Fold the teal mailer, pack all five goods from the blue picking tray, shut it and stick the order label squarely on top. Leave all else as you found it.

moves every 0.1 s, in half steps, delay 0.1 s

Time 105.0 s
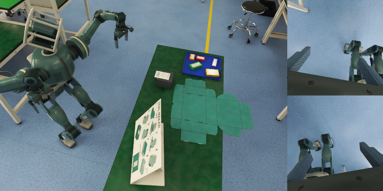C549 R371734436501600500448501415110e297698422 L461741589501600497449498414110e419712641

hold
L500502500
L502506501
L502514504499498502500
L500526506497496500500e499522510
L502536504497496500500e498526511
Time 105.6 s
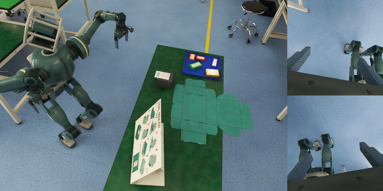C549 R371734436501600500448501415110e297698422 L461742590501600497449498414110e420714642

L503544503496496502500e504536511
L503552497
L502558489496498502500e512550508
L500562479496500502500e517556504
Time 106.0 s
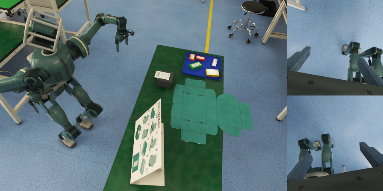C549 R371734436501600500448501415110e297698422 L461752590500600494452495413110e420721644

L498564469496504502500e523556498
L495564456496508499500e528554492
L493562447497512497500e533548486
L490554438497514497500
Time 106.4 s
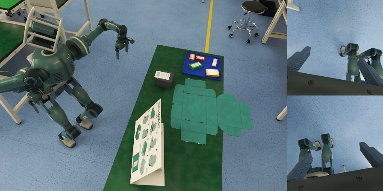C549 R371734436501600500448501415110e297698422 L461766583499600491450492414110e425733644

L486548433497516495500e539542473
Re500500500 L483542430498518493500e540532469
L482534432499520492500e541520467
L482526432501522490500e543512463
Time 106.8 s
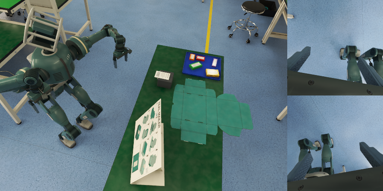C549 R371734436501600500448501415110e297698422 L458777570501599489440492421110e433742639

L480522441501520490500e536506467
L481516452501518490500e530502468
L483510462501514490500e525500471
L485508469501512493500e520496477
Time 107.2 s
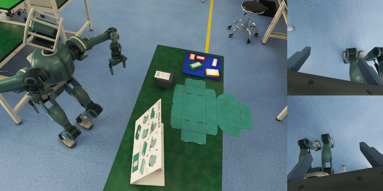C549 R371734436501600500448501415110e297698422 L455782557508599490428499431110e442744631

L488506477500510494500e513496485
L493504486500506497500e508496491
L498502493
hold
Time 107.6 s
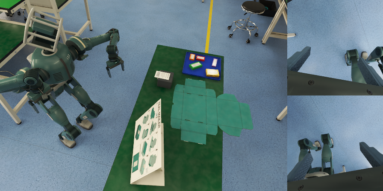C549 R371734436501600500448501415110e297698422 L452784552512599490423502436110e445743627

hold
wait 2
R497502497500502500500
R494504492500508500500
R490506487500512497500e486508501
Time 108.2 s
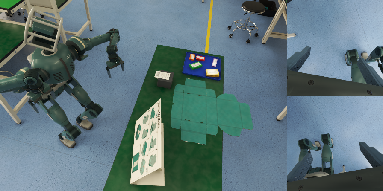C549 R371734436501600500447501415110e297699422 L452784551511599490423502436110e445743627

R489508482500516497500e479510503
R485510477500522497500e477514502
R481512473500526497500e473518501
R478516473501530496500e470524501
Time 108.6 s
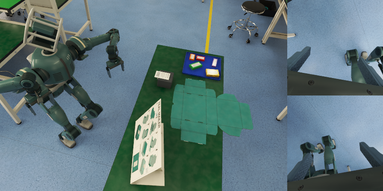C549 R368736431503600500437502422110e293701422 L452784551511599490423502436110e445743627

R477522472501532496500e467528501
R478528470501534496500e469532500
R478532470502536494500e469538500
R478536473505536494500e471546496
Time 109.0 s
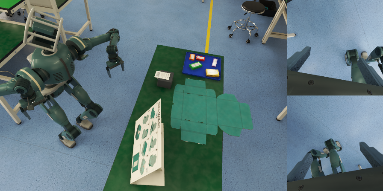C549 R364740425507600500420506440110e286707422 L453784551511599489423502436110e445743627

R483540477507536495500e475546495
R487544481507536495500e481546494
R493548486508534497500e487552491
R501550493508532497500e494552489
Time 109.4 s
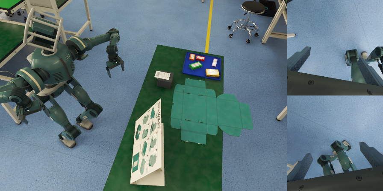C549 R360749419512599502407512465110e280718421 L452784551511599489423502436110e445743627

R507550498507530498500e502552486
R513550503507528498500e509552484
R520550507508524499500e517550480
R526546512506522500500e524544478
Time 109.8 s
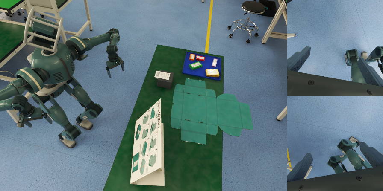C549 R362760417515599505402515488110e280730418 L452784551511599489423502436110e445743627

R531542516504520501500e530538478
R534538519502518501500
R536534523502514501500e535530480
R534528524499512502500
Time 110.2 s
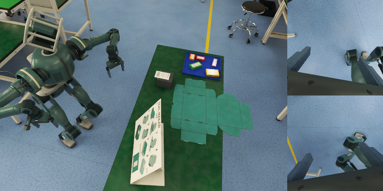C549 R369770420515599506401515504110e286739413 L452784551511599490423502436110e445743627

R533526523496512502500
R531522522494510500500e541520483
R530516520494508500500e531490485
R527512518493506502500e529472488 Le502500501
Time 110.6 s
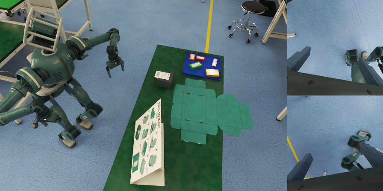C549 R376776425514599503402514512110e296745409 L452784551511599490423502436110e445743627

R523512517493506502500e528478489 Le502498501
R518510513492506501500e528490489
R516508512494506500500e526494491
R513504509494504500500e519492493
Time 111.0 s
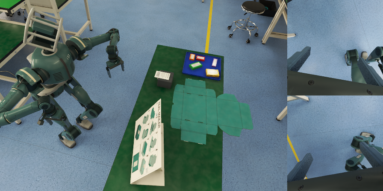C549 R381778429513599496402514517110e302741407 L452784551511599490423502436110e445743627

R510504506494502500500e515490497 Le500496503
R506504505494502500500e513492498
R503502503e507498498
R502500501e503498500
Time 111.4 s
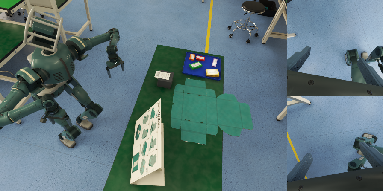C549 R383779430513599492403514518110e306740406 L452784551511599490423502436110e445743627

Le500506500
hold
hold
hold
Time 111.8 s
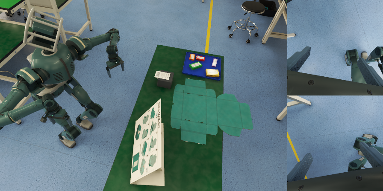C549 R384779431513599492403514519110e307739405 L452784551511599489423502436110e445743627

R500498500 L500496500
R500488500e500486500 L500486500e500488500
R500470500e500468500 L500472500e500470500
R500456500e500456500 L499458502e500458500
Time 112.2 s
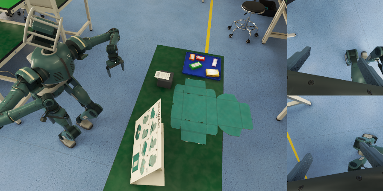C549 R384777430513599492403514519110e307738405 L453781551511599490423502436110e445742627

R500448500e500456500 L500448500e501456498
R500452500e501460498 L500452500e501460498
R500458500e500460500 L500458500e500460500
R500458500e500458500 L500458500e500458500
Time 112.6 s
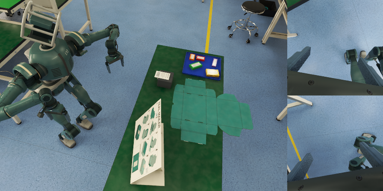C549 R384767430512599492403514519110e307729405 L452771551511599490423502436110e445733626

R500460500e500458500 L500460500e500458500
R500472500e497460500 L500472500e497460503
R501488498 L500488500
hold
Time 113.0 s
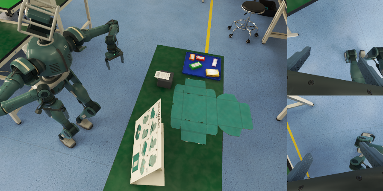C549 R384759430513599492403514519110e307720405 L452763551511599489423502436110e445724627

hold
hold
hold
R517478523512506508460
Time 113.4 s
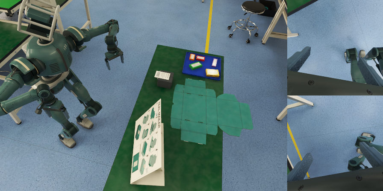C549 R384759430513599492403514519110e307719405 L452764551511599490423502436110e445723627

R539454547524510515460 L500500500
R557436565534512522460
R568424574542514525460
R574414577543516527460e620468511
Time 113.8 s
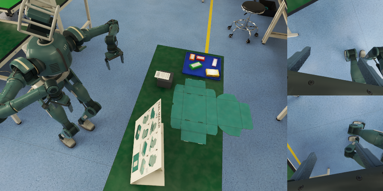C549 R393749441500599511404497527086e322717404 L452764551512599490423502436110e445723627

R575410575545516528500
R575410572546516526500
R572412570544514525500
R560426562537512521500
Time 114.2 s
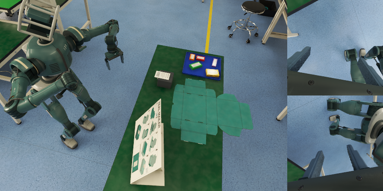C549 R410730457483588545411467532050e348711408 L452764551512599490423502436110e445723627

R548442552528510516500
R528468529516506509500
R508492509506504502500
R500502500
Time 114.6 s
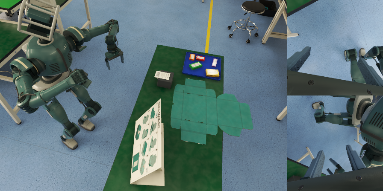C549 R418720466477577560418452530050e362708415 L453764552511599490423502436110e445723627

hold
hold
hold
B502499501
B507497502
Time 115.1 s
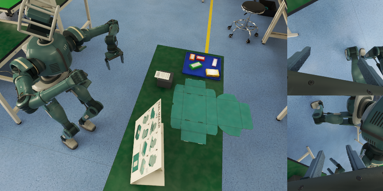C549 R418720466478577560418452531050e361708414 L452764551511599490423502436110e445723627

R501500498 B514495504
B521492507
B528489510
B535486512
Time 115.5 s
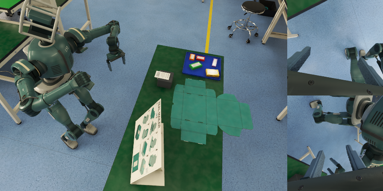C549 R424720461477577560417452529050e367708410 L457764547512599490424502435110e447723623

B541484514
B546482515
B551481517
B555479518
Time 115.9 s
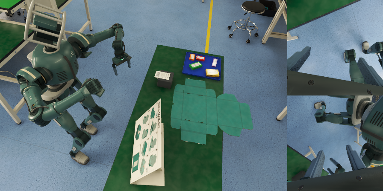C549 R439720448474577559416452526050e383708396 L468764536512599490427502432110e455723613

B559478520
B562477521
B565476522
B565475521
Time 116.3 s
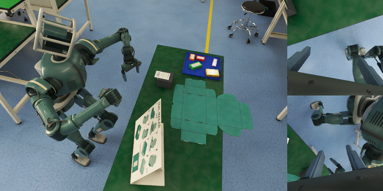C549 R462720432471577557415452520050e409708377 L486764522513599491431502427110e467723597

B565475522
B566476522
B565476522
B562476521
